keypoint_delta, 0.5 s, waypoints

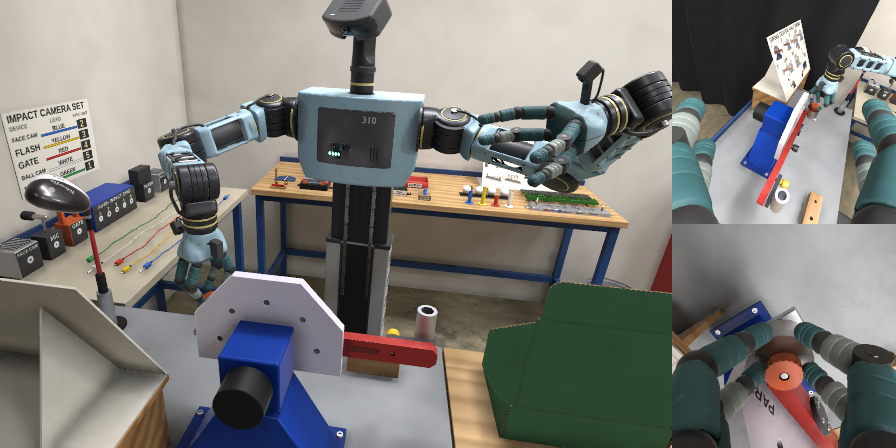R -232 462 719, 0 100 0, 62 0 79, 15, tips 19 -16 131, 19 15 131, -19 22 132, -19 -21 132. L 258 135 619, -94 30 -18, -25 -20 95, 112, tips 18 66 131, 19 -66 131, -19 -66 131, -19 66 131. Base. Camera 1513, 2 39 92, 100 -4 0

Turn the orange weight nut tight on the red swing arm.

R522502506500500537495500468t500523486i500466478m500458472r500542472 L500500500t500500500i500500499m500499500r500500500 B500500500
